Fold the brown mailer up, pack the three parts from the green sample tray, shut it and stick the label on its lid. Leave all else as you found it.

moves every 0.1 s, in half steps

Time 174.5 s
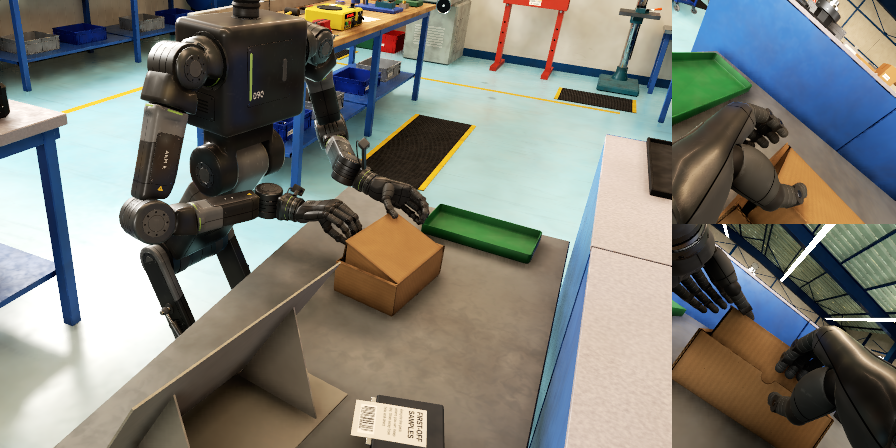C528 R524672567571564470559423474025t515527624i521567626m504567626r488570622l473569609e413654538 L559662580525528407403499474061t516491624i521415625m504415625r487414622l472412609e511651694

R458474501r500498500 L491538504515500504500t496501500
R469478495 L492538503515500504500
L496536501515500504500
Rr500499500 L499532498515500504500e509500496
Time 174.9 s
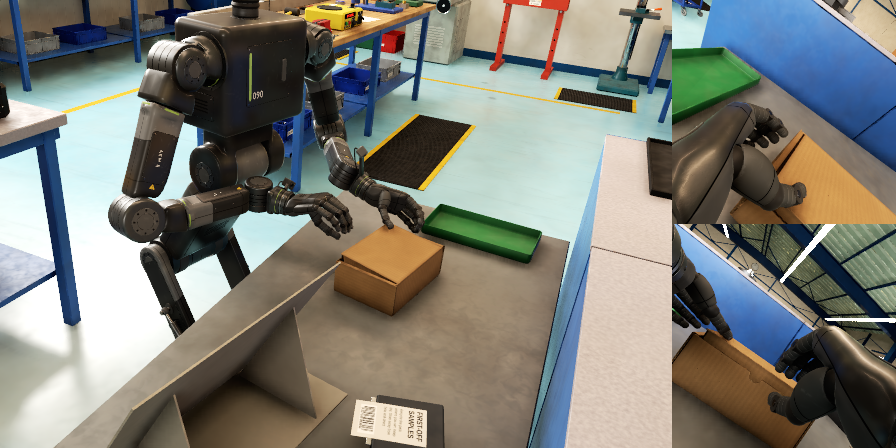C528 R518668567571564470559423475025t515527624i521567626m504567626r488568622l473569609e408653537 L557670581524538411403500474061t515491624i521415625m504415625r487414622l472412609e511652694

L502528499512500503500t497502500
L502518499
L503508500
L506480505
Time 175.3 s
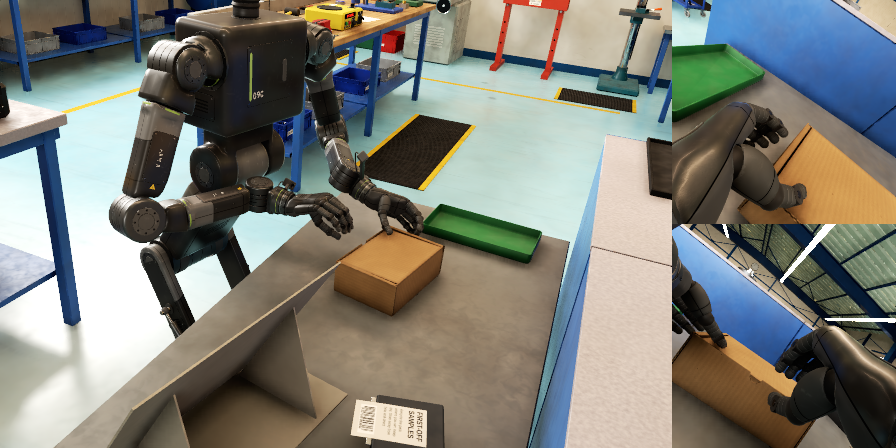C528 R519668567571564470559423475025t515527624i521567626m504567625r488567622l473569609e408653537 L558673581524542412403500474062t515492624i521415625m504415625r487414622l472412609e512652693

L511460512t497502500
L510460510t500500501
Lt502500500
hold
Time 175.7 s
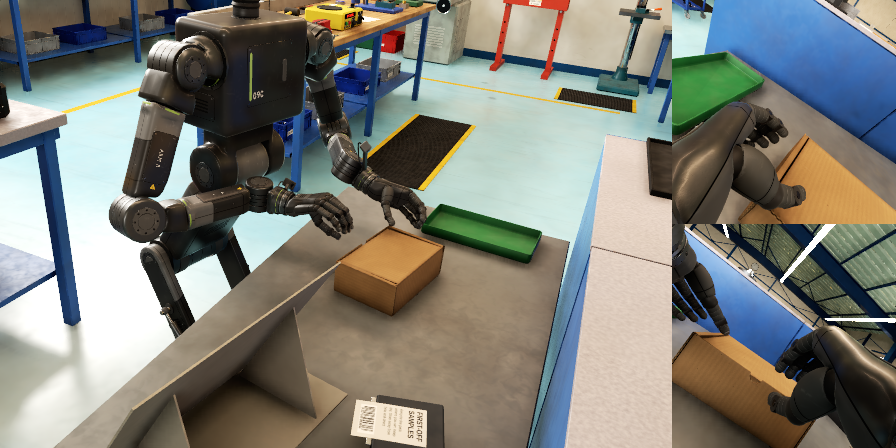C528 R519668567571564470559423475025t515527624i521567626m504567625r488567622l473569609e408653537 L559667583524542412403500474062t514492624i521415625m504415625r487414622l472412609e514650696

Lt502499500
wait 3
R503502498
hold
hold
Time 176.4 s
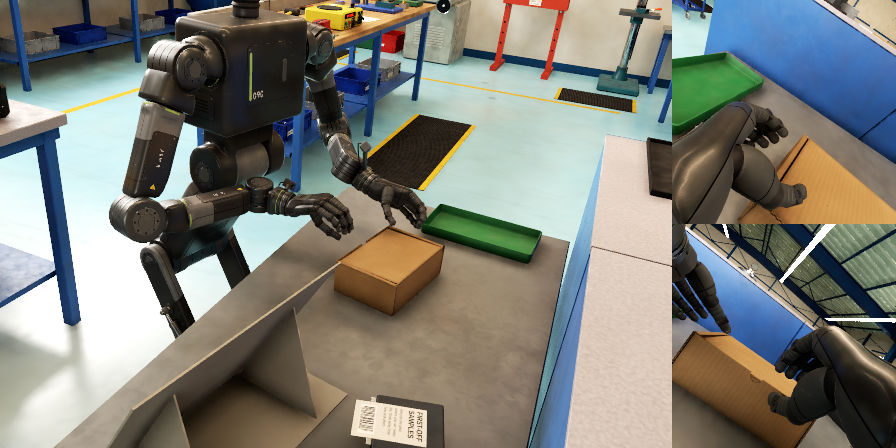C528 R519669567571564470559423475025t515527624i521567626m504567626r488567622l473569609e409653537 L559667583524542412403500474062t515492625i521415625m504415625r487414622l472412609e514650696

hold
R509488456502500503500t500498501i500502500m500501500r500502500l500501500 L499482476512512499500t500498500i500504500m500503500r500503500l500503500e536494488
R518476414505498506500 L497464455523522498500t500492500i500509500m500508500r500508500l500509500e566490471
R523466386506498508500t500499500 L496452441529528496500t500489500i500512500m500512500r500512500l500512500e581486458
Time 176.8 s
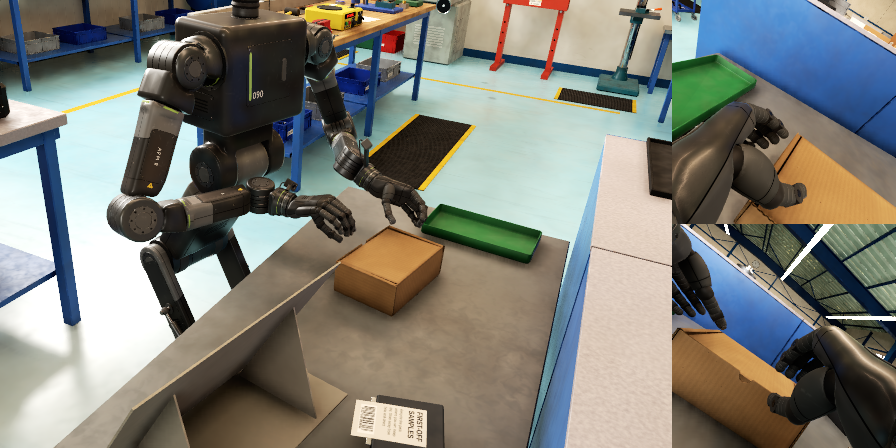C528 R520667559570566471560425474027t515525625i521568626m504568626r488569622l473570609e408650532 L558664579518548414402502481057t515490625i521418625m504418625r487417622l472416609e520649693

R521464387507498510500 L492454439528530497500t500489500i500510500m500511500r500511500l500510500e577486450
R515460389507500510500e498440420 L492454439528530497500t500497500i500504500m500505500r500505500l500505500e577484443
R510456393506500508500e494434422 L492454442528530497500t500497500i500503500m500503500r500503500l500503500
R507450395506498508500 L492454442529530496500t500501500i500499500m500499500l500501500
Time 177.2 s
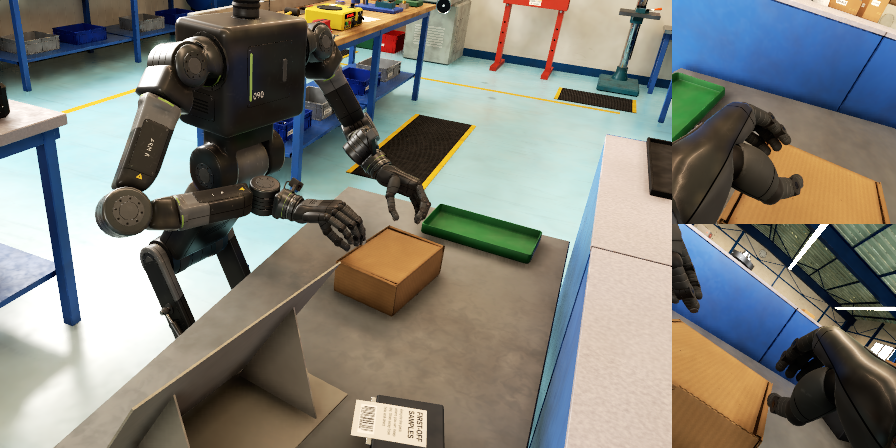C528 R524659537566571475565430471028t515526624i521569626m504568626r488569622l473570609e408639516 L556656568503563422400506501039t515481625i521427625m504428625r487427622l472425609e534646682

R505448396507498510500 L492454442529530496500t501492499i500504500m500502500
R502442399507500510500 L492452439528530497500t500498500i500501500m500501500
R499440401506500511500 L493454440528528497500t500492499i500503500m500502500
R494436405506500511500 L492454442528528497500t500501500i500499500m500500501
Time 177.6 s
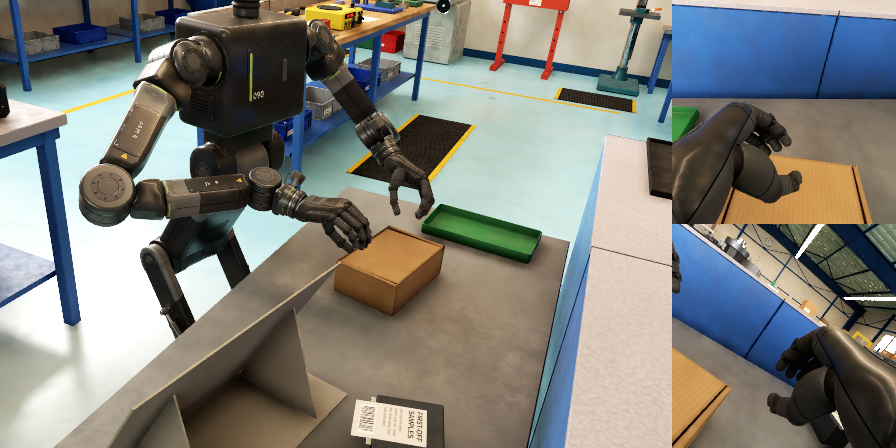C528 R524649518561577479570436468028t515526624i521569626m504568626r488569622l473570609e405623504 L554648556491577437403507522032t515477624i521430625m504429625r487428622l472426609e546641666

R491432404507500512500 L492452442529530496500t500501500
R487430408507502512500 L490452440528530497500e545446407
R484426412507502512500 L490454440528530497500e540440406
R481424417507502512500 L492454442528528497500m500500499
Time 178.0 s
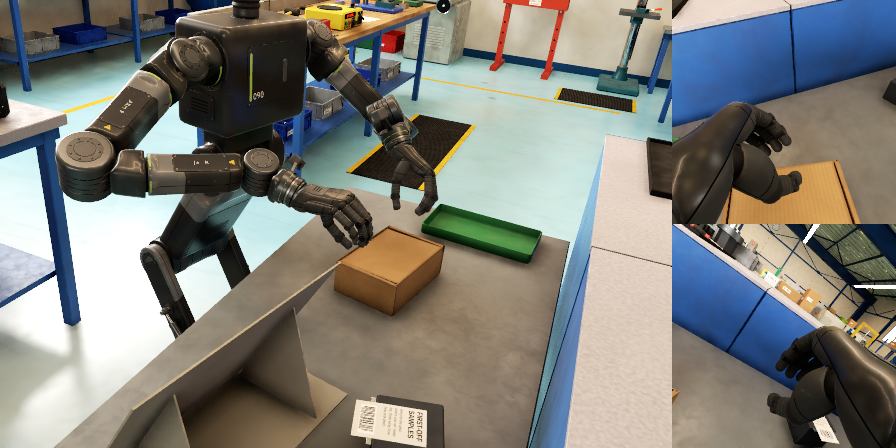C528 R521636499554582482575443465028t515526624i521569626m504568626r488569622l473570609e401606496 L552639545482588455409503542033t515477624i521429625m504429626r487428622l472426609e555631648

R478420419506500511500 L490452443528528497500
R474418422506500511500 L490452443528528497500
R472416426507502512500 L489454441526530495500
R470414430507502512500 L489454441526530495500
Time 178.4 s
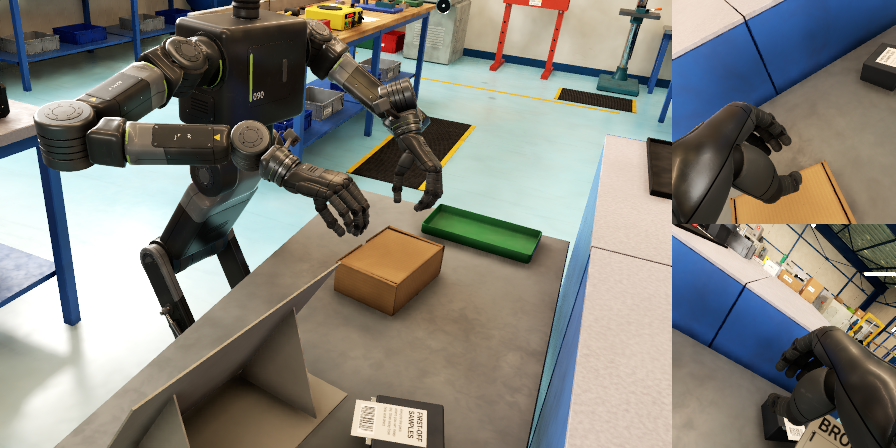C528 R516621483547587485579451463028t515526624i521569626m504568626r488569622l473570609e396592494 L550631534477595477419495559034t515477624i521429625m504429625r487428622l472426609e558618629

R472420439506502511500 L490454443526528495500
R479444461505500506500 L490454443528528497500
L487456442528528497500
R498494501 L487456442526528495500e471400417
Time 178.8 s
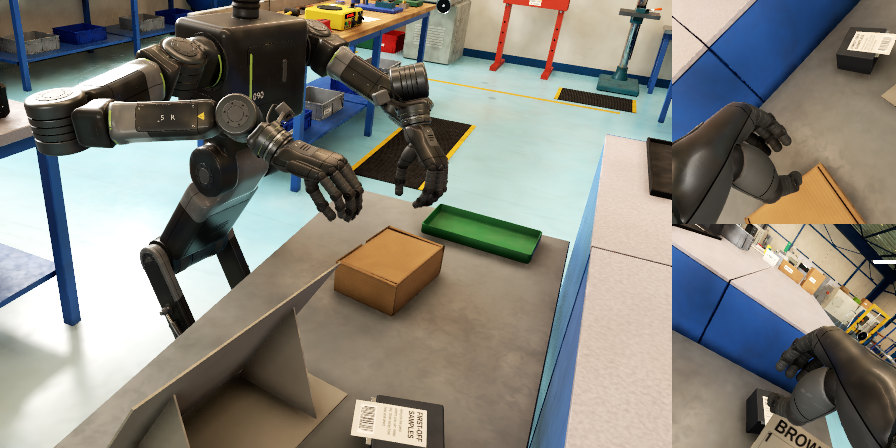C528 R512610474543590488581456461028t515526624i521569626m504568626r488569622l473570609e394587494 L548623522477597501432483572034t515477624i521429625m504429625r487428622l472426609e554603612

R501498504 L487456442526528495500e464384422
L488456444526528495500e448382424
L489460448525526497500e428390424
L492470466515518496500
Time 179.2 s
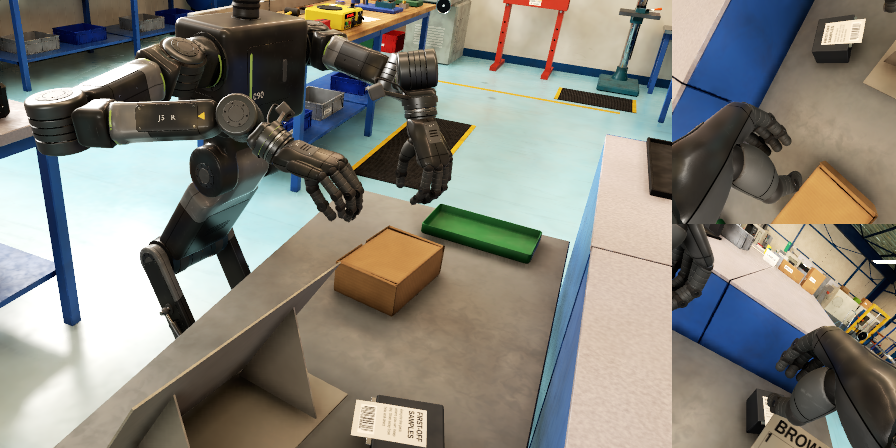C528 R512610474543590488581456461028t515526624i521569626m504568626r488569622l473570609e394587494 L545615511482595524447470579034t515477624i521429625m504429625r487428622l472426609e545581597

L498482487
hold
hold
hold
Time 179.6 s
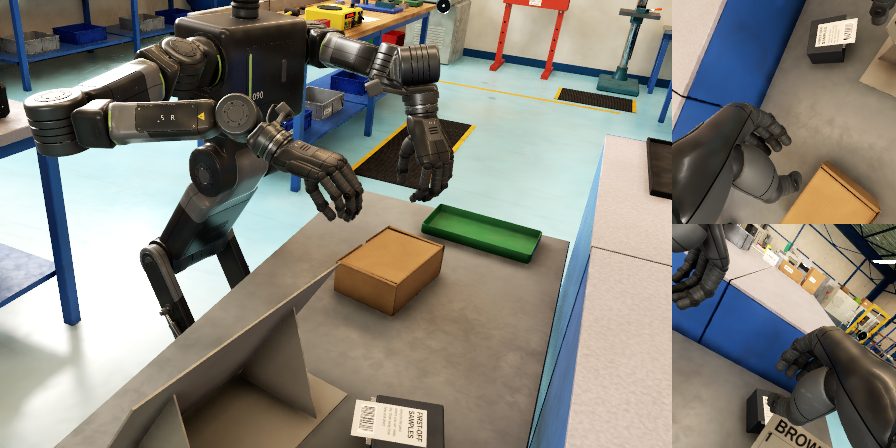C528 R512610474543590488581456461028t515526624i521569626m504568626r488569622l473570609e394587494 L545613510484595526449469580034t515477624i521429625m504429625r487428622l472426609e541577594

L500500503
hold
R495496504 L496498505
hold
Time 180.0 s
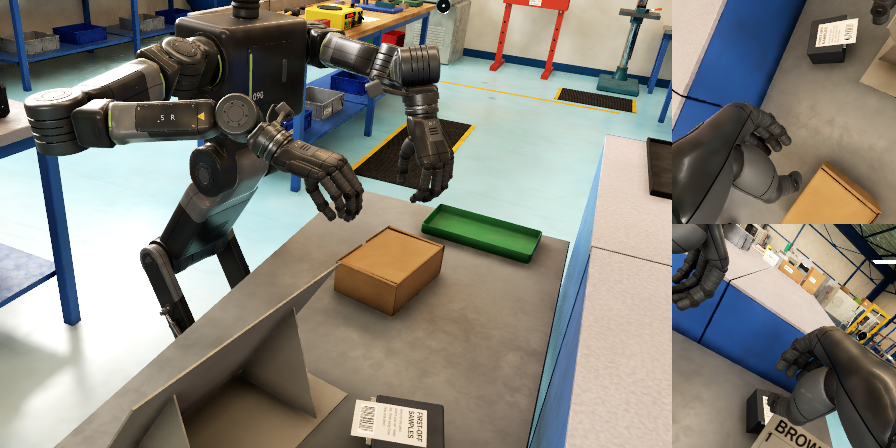C528 R512610474543590488581456461028t515526624i521569626m504568626r488569622l473570609e394587494 L545613509484595526449469580034t515477624i521429625m504429625r487428622l472426609e541577594

R498496507 L498498507
hold
hold
hold
B500499500
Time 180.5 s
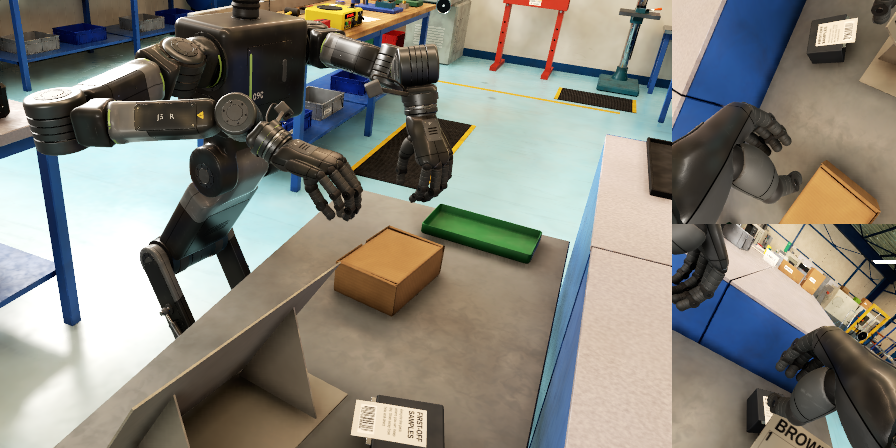C528 R512610474543590488581456461028t515526624i521569626m504568626r488569622l473570609e394587495 L545613510484595526449469580034t515477624i521429625m504429625r487428622l472426609e542578594

B500495501
L500496503 B499490503
B499485505
B498480506
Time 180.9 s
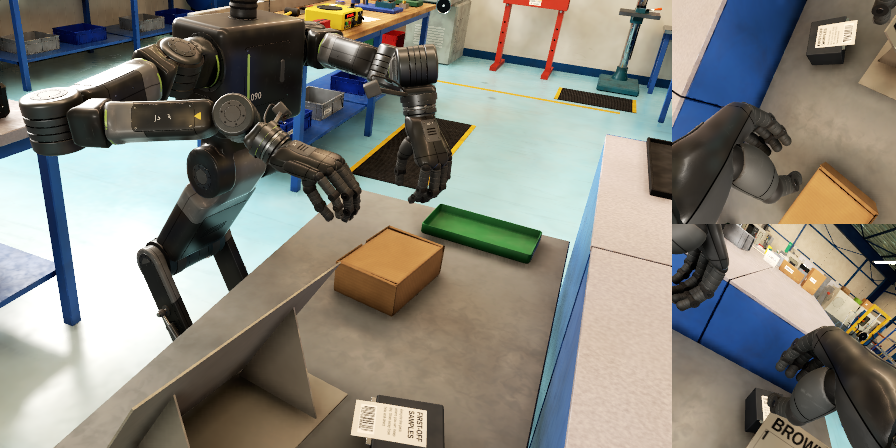C528 R511610472543590488581456462028t515526624i521569626m504568626r488569622l473570609e392586491 L543613508483595526448469580034t515477624i521429625m504429625r487428622l472426609e539578592

B498475507
B498470509
B498466510
B497462511
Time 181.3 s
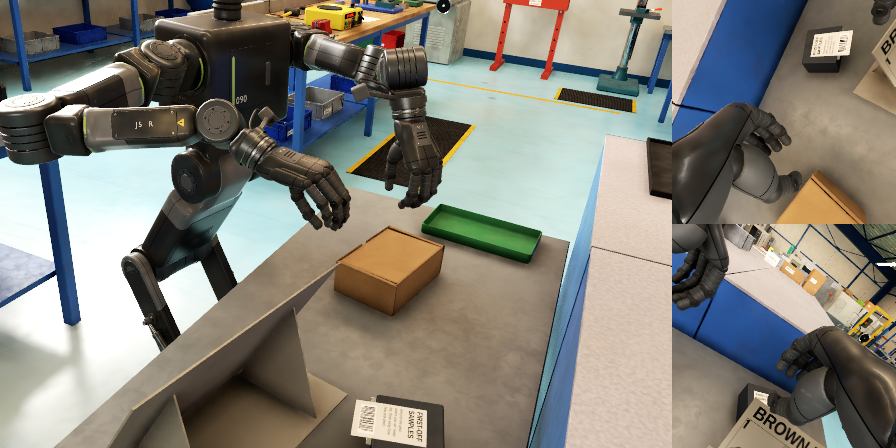C528 R506610464543590489582456464028t515526624i521569626m504568626r488569622l473570609e387586480 L538613500483595525446469578034t515477624i521429625m504429625r487428622l472426609e532577584

B497458513
B497454514
B496451514
B496448515
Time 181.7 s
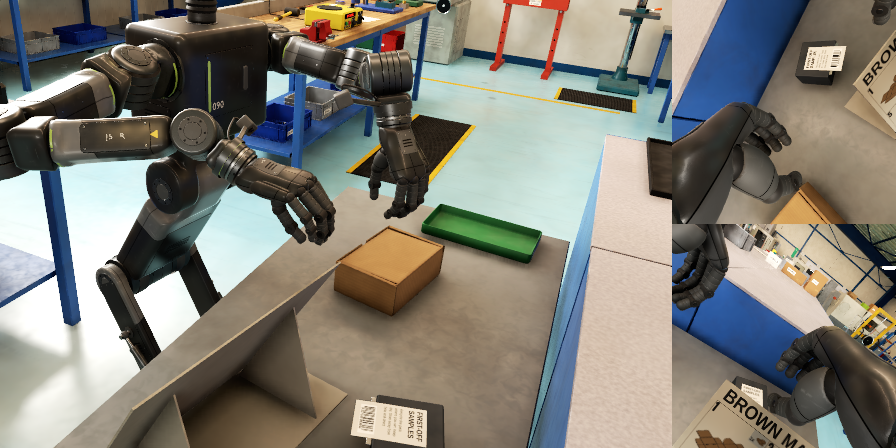C528 R500610451543590491584456467028t515526624i521569626m504568626r488569622l473570609e380587463 L530613489482595525443469576034t515477624i521429625m504429625r487428622l472426609e520578573

B496446516
B497444517
B496442517
B496441518
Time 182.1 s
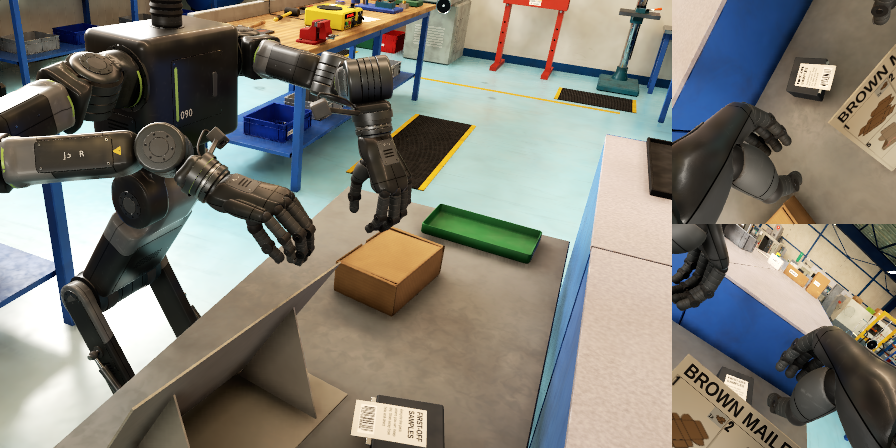C528 R493610435544590493585456471028t515526624i521569626m504568626r488569622l473570609e373587441 L521613475480595524439469573034t515477624i521429625m504429625r487428622l472426609e507578558

B496441518
B496441518
R500496504 B496441517
B496442517
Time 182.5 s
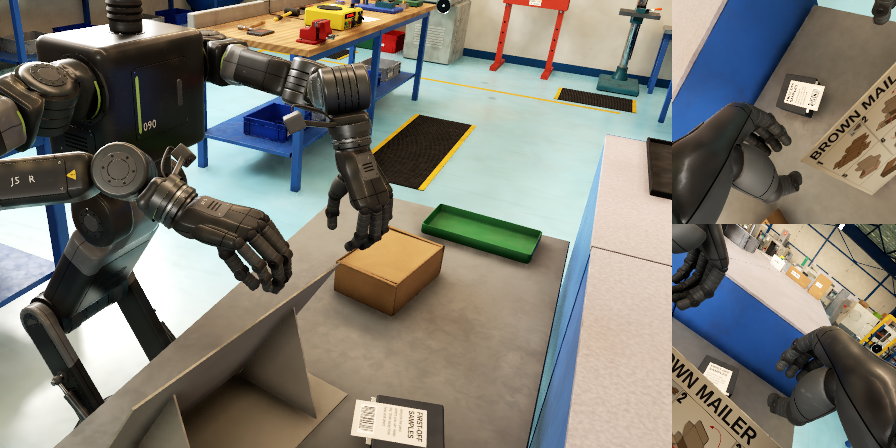C528 R486610418544590496587456475028t515526624i521569626m504568626r488569622l473570609e366587417 L512613458479595523436469570034t515477624i521429625m504429625r487428622l472426609e494578541

B496443517
B496445516
B497447515
B497450515
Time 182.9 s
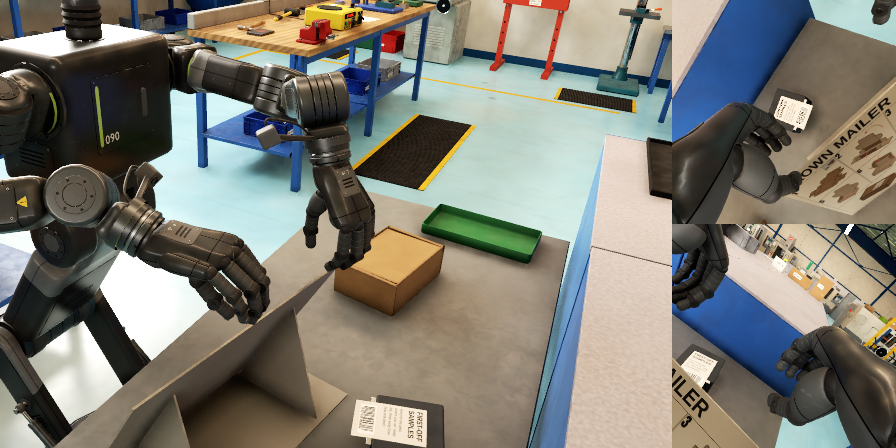C528 R480610401544590498588456480028t515526624i521569626m504568626r488569622l473570609e361587395 L504613443478595522432469567034t515477624i521429625m504429625r487428622l472426609e483578525

B497452515
B497456514
B497460512
B497463510
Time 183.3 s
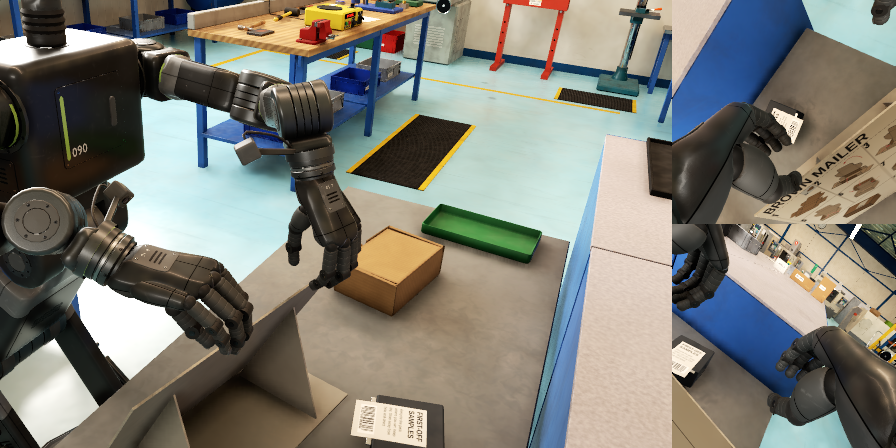C528 R477610387544590500588456483028t515526624i521569626m504568626r488569622l473570609e357587376 L499613430477595521430469564034t515477624i521429625m504429625r487428622l472426609e474578511

B497468509
B498472508
B499477507
B499482506
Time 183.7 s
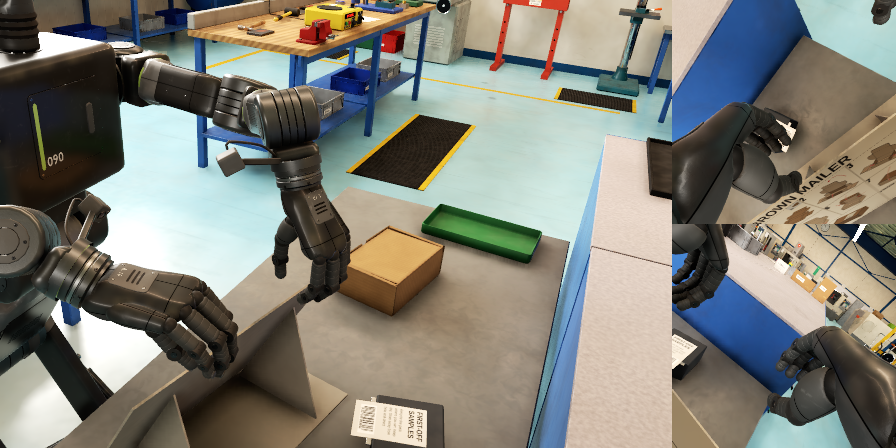C528 R474610379544590501589456486028t515526624i521569626m504568626r488569622l473570609e355587364 L495613422477595520428469562034t515477624i521429625m504429625r487428622l472426609e469578502

B499487504
B499493502
hold
hold
